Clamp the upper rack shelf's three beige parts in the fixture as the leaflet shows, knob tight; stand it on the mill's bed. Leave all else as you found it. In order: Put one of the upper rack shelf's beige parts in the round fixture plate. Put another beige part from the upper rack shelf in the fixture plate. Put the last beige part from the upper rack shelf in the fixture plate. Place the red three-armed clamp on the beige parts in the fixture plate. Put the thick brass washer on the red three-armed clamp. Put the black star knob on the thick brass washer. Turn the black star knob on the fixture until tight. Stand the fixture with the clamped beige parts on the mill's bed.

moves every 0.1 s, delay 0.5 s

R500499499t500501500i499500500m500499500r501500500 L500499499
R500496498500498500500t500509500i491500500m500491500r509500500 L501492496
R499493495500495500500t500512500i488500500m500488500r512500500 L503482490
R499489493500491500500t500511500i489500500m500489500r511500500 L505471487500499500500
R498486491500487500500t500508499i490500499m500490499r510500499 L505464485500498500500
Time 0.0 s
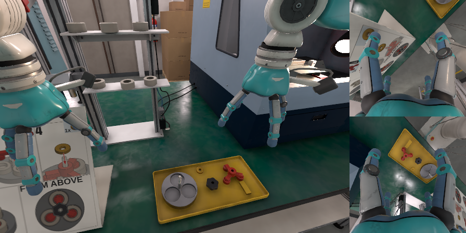C534 R545551322500600500401500488126t500427623i572500623m500572623r428500623e610496291 L448553299500600501599500514126t500573623i573500623m500427623r427500623e384500264 E493534

R497483489500484500500t500506500i490500500m500490500r510500500 L504467488500493500500
R497482487500483500500t500505500i489500500m500489500r511500500 L503477493500487500500
R497481487500483500500t500505500i488500500m500488500r512500500 L502483496500483500500e500485505
R497481487500482500500t500507500i489500500m500489500r511500500 L502485497500482501500e500482506
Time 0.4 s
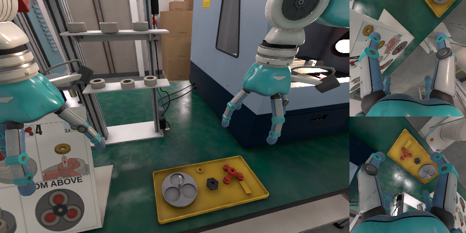C534 R544550321500600500402500482111t500437624i562500624m500562624r438500624e610495291 L449548296500600501599500514126t500573623i573500623m500427623r427500623e383498264 E493534

R497482487500482500500t500508500i489500500m500489500r511500500 L502484498500482501500
R497482487500482500500t500508500i488500500m500488500r512500500 L501484499499482500500e501489504
R497481487500482500500t500508500i488500500m500488500r512500500 L501484499500482500500e500484504
R496481487500482500500t500509500i487500500m500487500r513500500 L501484499500482500500e499483503
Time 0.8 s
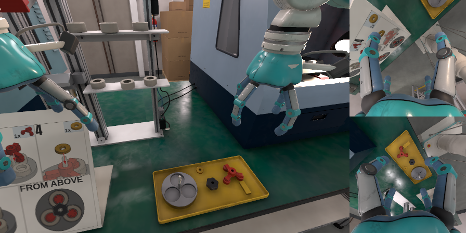C534 R543543316501600500409501459092t500445623i551500623m500551623r449500623e611492292 L450536292500600501596499528126t500573623i573500623m500427623r427500623e383493266 E493534

R497482487500482500500t500512500i494500500m500494500r506500500 L502484499500483500500e500487503
R497482487499482500500t500512500i494500500m500494500r506500500 L501485499500483500500
R497481488499483500500t500512500 L501484499500482500500e500488502
R496481487500483501500t500504498i490500497m500490497r510500497 L501484499500482500500e500483502
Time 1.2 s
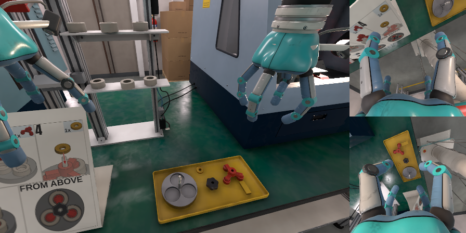C534 R542536311500600501423501436069t500454623i537500624m500537624r463500624e612487292 L451530292500600500585500553126t500573623i573500623m500427623r427500623e383487268 E493534

R497481487500482501500t500514494i476500489m500476489r524500489 L502484499500482500500e500482502
R497482487500482500500t500506499i493500498m500493498r507500498 L502484499500482500500
R496481487500482500500t500512496i488500494m500488494r512500494 L501484499500482500500
R496481487500482500500t500496502i509500504m500509504r491500504 L501484499500482500500
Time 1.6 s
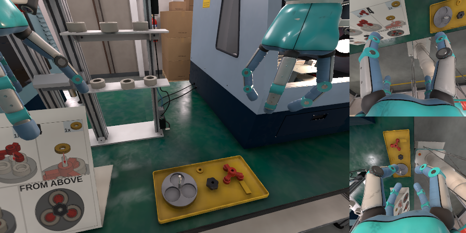C534 R541528306500600500444500417046t500468623i528500624m500528624r472500624e611483293 L451524292500600500567500574126t500573623i573500623m500427623r427500623e383481270 E493534

R497482487500482500500t500494503i513500505m500513505r487500505 L501484499500483500500
R497482487500483500500 L502484499500483500500
R497483488500484500500e497489503 L502485499500482500500
R498486490500487500500e498482502 L501485499500482500500e502486501
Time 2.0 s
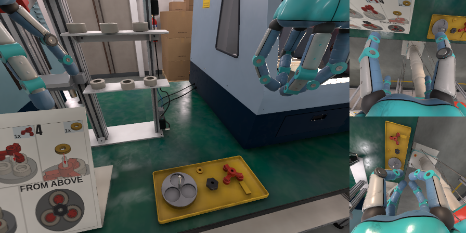C534 R539521300500600500468500405020t500479620i513500618m500513618r487500618e611479295 L452518292500600500544500590126t500573623i573500623m500427623r427500623e383474271 E493534

R499489493500491500500e500483500 L501486499500484500500e500481499
R499492495500494500500 L501487499500487500500e499481498
R500495497499496500500 L501490499500491500500
L501493499500494500500
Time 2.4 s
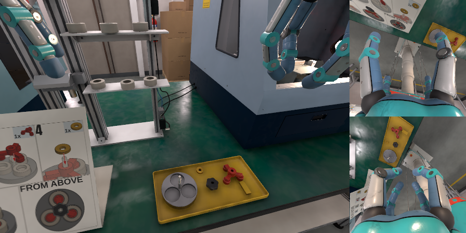C534 R538514295500600500495500400035t500475623i524500623m500524623r476500623e609476296 L453511292500600500518500598126t500573623i573500623m500427623r427500623e384471271 E493534

R500498499500500500500 L500496499500497500500
L500497499500499500500
L500498499
hold
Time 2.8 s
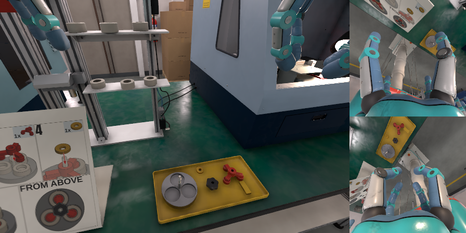C534 R537510292500600500508500400038t500474623i525500623m500525623r475500623e608469296 L453506292500600500496500600126t500573623i573500623m500427623r427500623e384463271 E493534

hold
hold
hold
R500497498 L501497498
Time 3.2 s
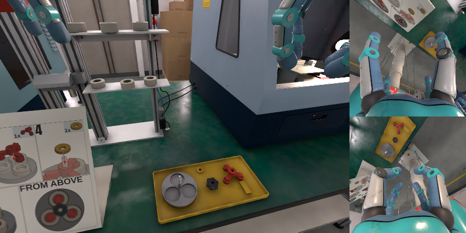C534 R537510292500600500508500400038t500474623i526500623m500526623r474500623e608469296 L453505292500600500492500600126t500573623i573500623m500427623r427500623e384462271 E493534

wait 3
B498500496
B492500487
B483500472
B476500459
B469499447
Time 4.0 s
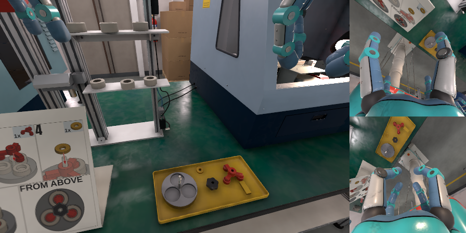C534 R537510292500600500508500400038t500474623i526500623m500526623r474500623e608469296 L453505291500600500492500600126t500573623i573500623m500427623r427500623e385462271 E493534

R501499499 B463499434
L501499500 B459498422
B457498414
B455497406
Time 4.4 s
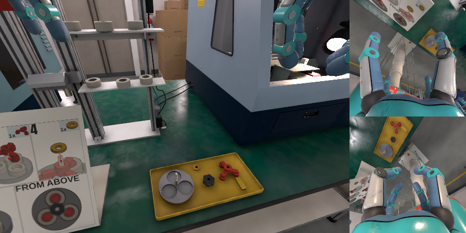C534 R537510292500600500508500400038t500474623i526500623m500526623r474500623e609469293 L453505291500600500492500600126t500573623i573500623m500427623r427500623e386462270 E493534

R501498498500501500500 B456496402
L500499500 B458495403
L500499501 B462493408
B469492416
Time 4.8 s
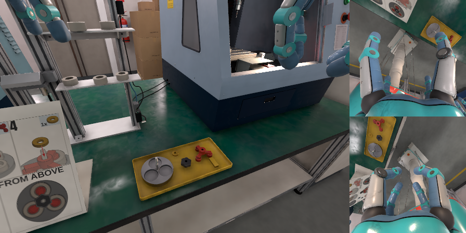C534 R537510292500600500508500400038t500474623i526500623m500526623r474500623e610469291 L454505291500600500492500600126t500573623i573500623m500427623r427500623e386462272 E493534

B476491426
R499499502 B483490437
R499499502 B490489450
L499499500
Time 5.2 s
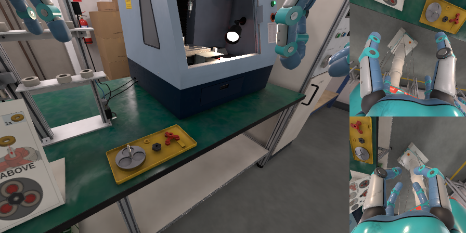C534 R538510292500600500508500400038t500474623i526500623m500526623r474500623e609469296 L454505291500600500492500600126t500573623i573500623m500427623r427500623e385462272 E493534

R499499501500499500500
hold
R498498499 L499498499
hold
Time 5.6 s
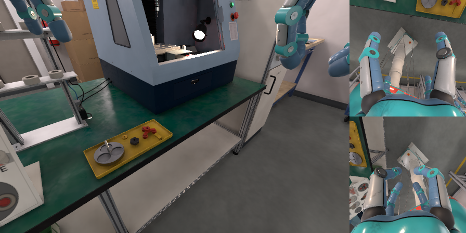C534 R538510292500600500508500400038t500474623i526500623m500526623r474500623e610469295 L454505292500600500492500600126t500573623i573500623m500427623r427500623e386462273 E493534

hold
hold
hold
hold
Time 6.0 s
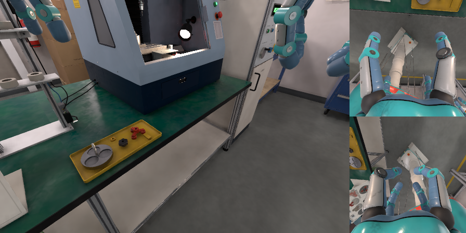C534 R537510292500600500508500400038t500474623i526500623m500526623r474500623e609469296 L454505291500600500492500600126t500573623i573500623m500427623r427500623e385462271 E493534

L500498498
B502500497
B509500488
R500499500 L500499500 B520499472
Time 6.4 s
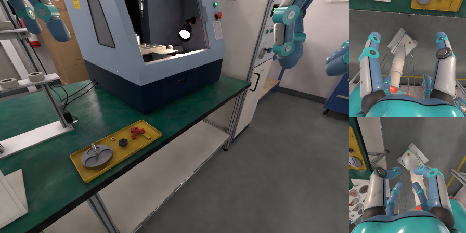C534 R537510292500600500508500400038t500474623i526500623m500526623r474500623e608469296 L453505291500600500492500600126t500573623i573500623m500427623r427500623e385462271 E493534

L502500503 B531499462
B538499459
R499499501 B544499449
B549497443
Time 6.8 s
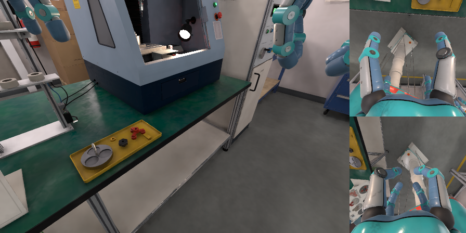C534 R537510292500600500508500400038t500474623i526500623m500526623r474500623e609469296 L453505291500600500492500600126t500573623i573500623m500427623r427500623e385462274 E493534

B550495445
B548494447
B545493456
B538491470
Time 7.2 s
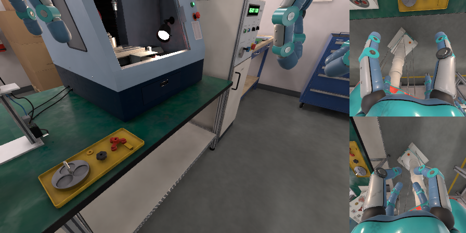C534 R537510292500600500508500400038t500474623i526500623m500526623r474500623e608469296 L453505292500600500492500600126t500573623i573500623m500427623r427500623e384462271 E493534

B530490483
B520488496
B508487511
hold
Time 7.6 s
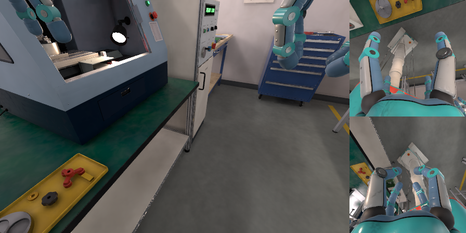C534 R537510292500600500508500400038t500474623i526500623m500526623r474500623e609469296 L454505292500600500492500600126t500573623i573500623m500427623r427500623e385462276 E493534

hold
L500498499
R501500503 L501499502
hold
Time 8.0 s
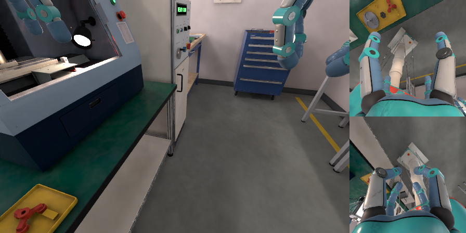C534 R537510292500600499508499400038t500474623i526500623m500526623r474500623e607469297 L454505291500600500492500600126t500573623i573500623m500427623r427500623e384462268 E493534

hold
hold
hold
hold
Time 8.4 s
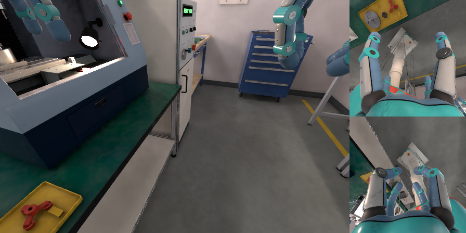C534 R537510292500600500508500400038t500474623i526500623m500526623r474500623e608469297 L453505291500600500492500600126t500573623i573500623m500427623r427500623e384462271 E493534

B500500500
B501500504
B501500513
B502500525
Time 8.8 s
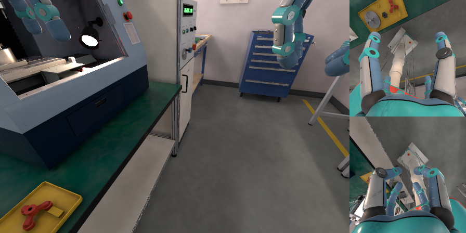C534 R537510292500600500508500400038t500474623i526500623m500526623r474500623e608469297 L453505291500600500492500600126t500573623i573500623m500427623r427500623e385462271 E493534

B505501536
R499499499 B507502544
L499500501 B510504553
R499499501 B512505562
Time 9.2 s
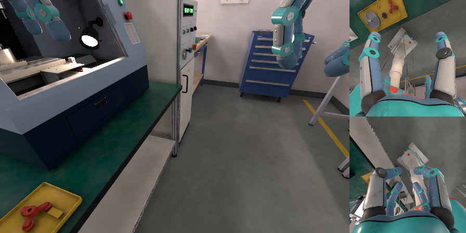C534 R537510292500600500508500400038t500474623i526500623m500526623r474500623e608469297 L453505291500600500492500600126t500573623i573500623m500427623r427500623e384462270 E493534

R499498500 L499498499 B514506567
B515509566
B516511566
B517514563
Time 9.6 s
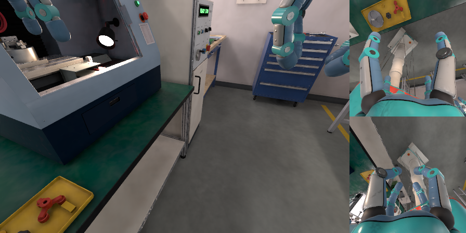C534 R537510292500600500508500400038t500474623i526500623m500526623r474500623e608469297 L453505291500600500492500600126t500573623i573500623m500427623r427500623e385462272 E493534

B517516557
B518519556
B517521554
B516523552
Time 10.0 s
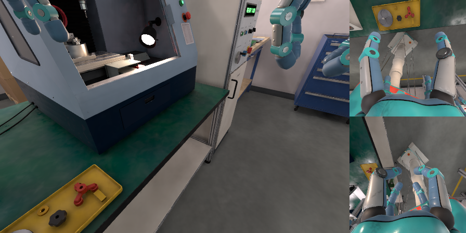C534 R537510292500600500508500400038t500474623i526500623m500526623r474500623e608469297 L453505291500600500492500600126t500573623i573500623m500427623r427500623e384462271 E493534

B515526547
B513528541
B511530534
B509532526
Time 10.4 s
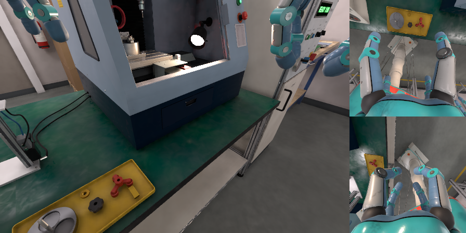C534 R537510292500600500508500400038t500474623i526500623m500526623r474500623e605469301 L453505291500600500492500600126t500573623i573500623m500427623r427500623e383462269 E493534

B507534517
B504536508
B502537499
R501498497 L501498498 B499538491
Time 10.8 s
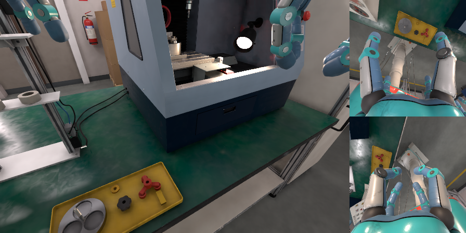C534 R537510292500600500508500400038t500474623i526500623m500526623r474500623e606469300 L453505291500600500492500600126t500573623i573500623m500427623r427500623e383462269 E493534

B497538487
B496537496
B496537504
B497537507
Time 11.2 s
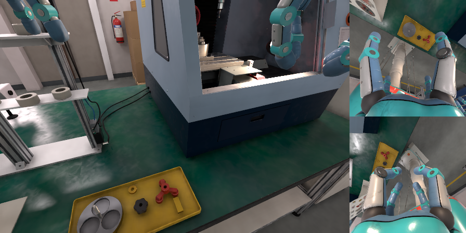C534 R537510292500600500508500400038t500474623i526500623m500526623r474500623e608469296 L453505291500600500492500600126t500573623i573500623m500427623r427500623e384462270 E493534

B497537510
B497537505
B498538506
B498538509
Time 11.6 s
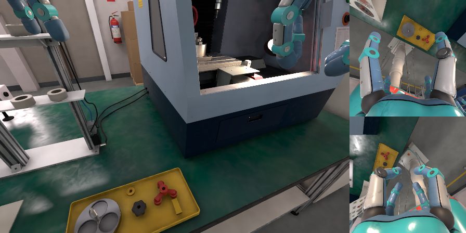C534 R537510292500600500508500400038t500474623i526500623m500526623r474500623e608469297 L453504291500600500492500600126t500573623i573500623m500427623r427500623e384462271 E493534

B498539505
L500499500 B499539507
B499540509
B499541502
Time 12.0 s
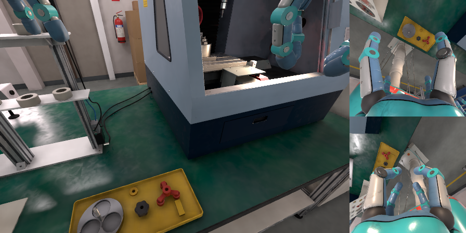C534 R537510292500600500508500400038t500474623i526500623m500526623r474500623e607469298 L453505291500600500492500600126t500573623i573500623m500427623r427500623e384462270 E493534

B499541504
B499542507
B499543505
B499544505
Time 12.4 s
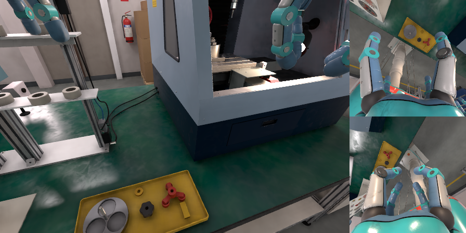C534 R537510292500600500508500400038t500474623i526500623m500526623r474500623e608469297 L453505291500600500492500600126t500573623i573500623m500427623r427500623e384462271 E493534

B499544505
R500499499 B499545504
B499546504
B500547505
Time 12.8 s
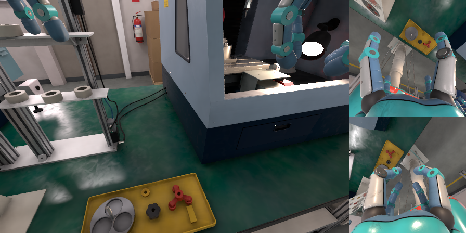C534 R537510292500600500508500400038t500474623i526500623m500526623r474500623e608469297 L453505291500600500492500600126t500573623i573500623m500427623r427500623e384462271 E493534

B500547506
B500549500
B500549502
B500549507
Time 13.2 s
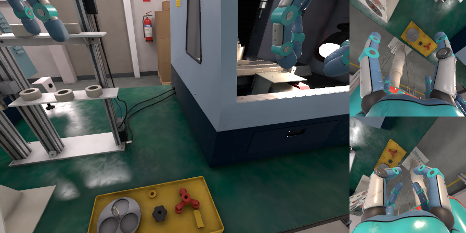C534 R537510292500600500508500400038t500474623i526500623m500526623r474500623e608469296 L453505291500600500492500600126t500573623i573500623m500427623r427500623e384462271 E493534

B501550508
B501550510
L499499500 B502551503
B502552503
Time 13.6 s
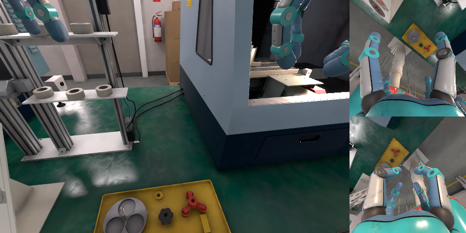C534 R537510292500600500508500400038t500474623i526500623m500526623r474500623e608469297 L453505291500600500492500600126t500573623i573500623m500427623r427500623e385462271 E493534

B502552502
B502552503
B502552506
B502553507
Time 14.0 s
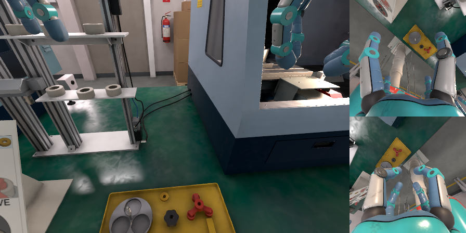C534 R537510292500600500508500400038t500474623i526500623m500526623r474500623e608469297 L453505291500600500492500600126t500573623i573500623m500427623r427500623e385462271 E493534

B503553507
B503553507
hold
B502554496
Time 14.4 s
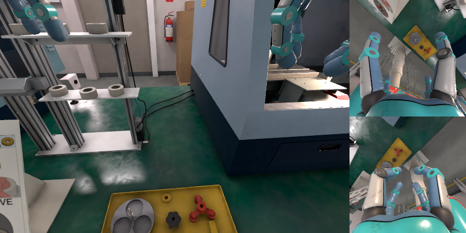C534 R537510292500600500508500400038t500474623i526500623m500526623r474500623e608469297 L453505291500600500492500600126t500573623i573500623m500427623r427500623e384462271 E493534

hold
hold
hold
R499499500
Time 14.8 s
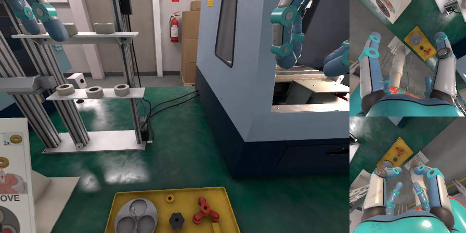C534 R537510292500600500508500400038t500474623i526500623m500526623r474500623e608469297 L453505291500600500492500600126t500573623i573500623m500427623r427500623e384462271 E493534

hold
hold
hold
hold
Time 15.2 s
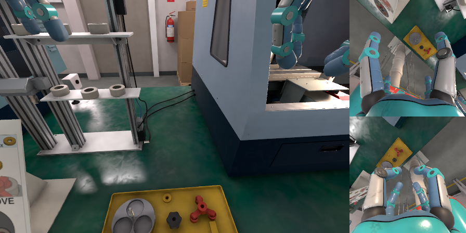C534 R537510292500600500508500400038t500474623i526500623m500526623r474500623e607469297 L453505291500600500492500600126t500573623i573500623m500427623r427500623e384462270 E493534

hold
B500500501
hold
hold
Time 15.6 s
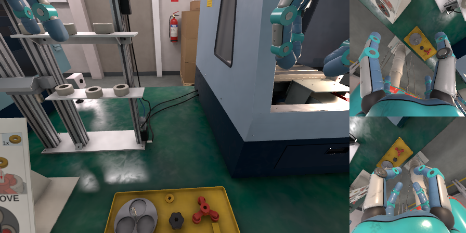C534 R537510292500600500508500400038t500474623i526500623m500526623r474500623e608469297 L453505291500600500492500600126t500573623i573500623m500427623r427500623e384462271 E493534

hold
hold
hold
hold
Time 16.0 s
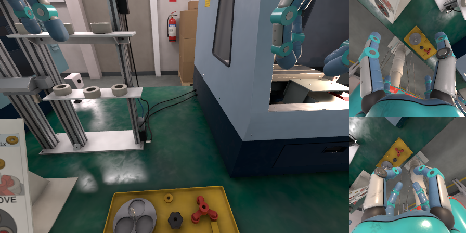C534 R537510292500600500508500400038t500474623i526500623m500526623r474500623e608469296 L453505291500600500492500600126t500573623i573500623m500427623r427500623e384462270 E493534

hold
hold
hold
hold
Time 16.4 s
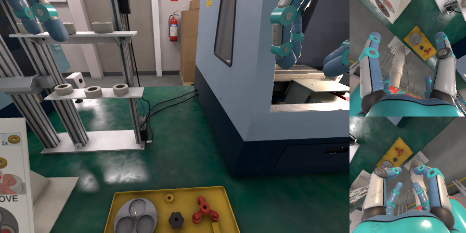C534 R537510292500600500508500400038t500474623i526500623m500526623r474500623e608469296 L453505291500600500492500600126t500573623i573500623m500427623r427500623e384462270 E493534

hold
hold
hold
hold
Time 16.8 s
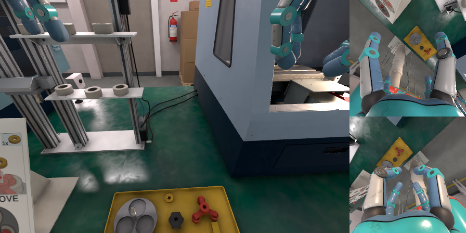C534 R537510292500600500508500400038t500474623i526500623m500526623r474500623e608469297 L453505291500600500492500600126t500573623i573500623m500427623r427500623e384462270 E493534

R500499499 L500499499
R500503499e500507500 L500503499e500506500
R500510499e499516501 L500510499e501515501
R500517499e499524501 L500517499e500522501
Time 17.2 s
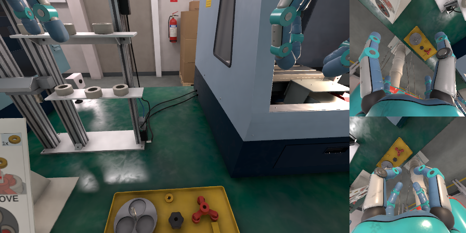C534 R537510292500600500508500400038t500474623i526500623m500526623r474500623e608469297 L453505291500600500492500600126t500573623i573500623m500427623r427500623e384462271 E493534

R500523499e500527501 L500523499e500526501
R500525499e499528501 L500525499e500528501
R500523499e500527501 L500522499e500526501
R500520499e500525501 L500520499e500524501
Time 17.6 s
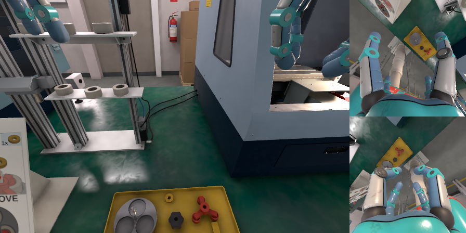C534 R537510292500600500508500400038t500474623i526500623m500526623r474500623e607471297 L453505291500600500492500600126t500573623i573500623m500427623r427500623e384463271 E493534

R501519499e500523501 L500520499e500524501
R500519499e500523501 L500520499e500524501
R500519499e499524501 L500519499e500523501
R500518499e499522501 L501517499e501521501
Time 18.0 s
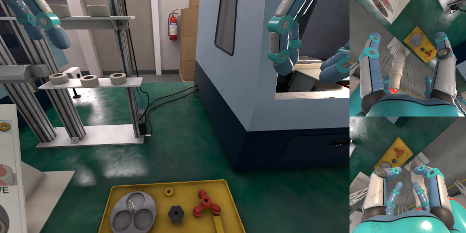C534 R537512292500600500508500400038t500474623i526500623m500526623r474500623e607473297 L453506291500600500492500600126t500573623i573500623m500427623r427500623e384465271 E493534

R500513499e499518502 L501512499e502518501
Re499511501 L500505499e502511500
Le500503500
L500498499
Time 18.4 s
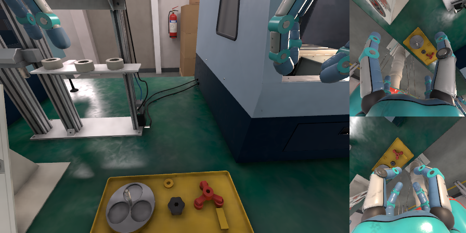C534 R537511292500600500508500400038t500474623i526500623m500526623r474500623e607473297 L453506291500600500492500600126t500573623i573500623m500427623r427500623e384465272 E493534

hold
hold
E505501
R500499499 E525503
